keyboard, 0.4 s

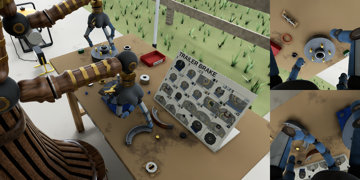R -25 701 631, 1 100 0, 58 0 81, 9, tips 0 -14 162, 121 0 175, 0 15 162, -116 0 177. L -203 599 1125, 1 100 0, -81 0 -59, 113, tips 0 66 179, 146 0 158, 0 -66 179, -144 0 159. Base. Camera 797, 0 66 75, 100 0 0

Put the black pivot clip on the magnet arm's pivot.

R> r2 x9 index -4 0 1 middle 1 0 -1
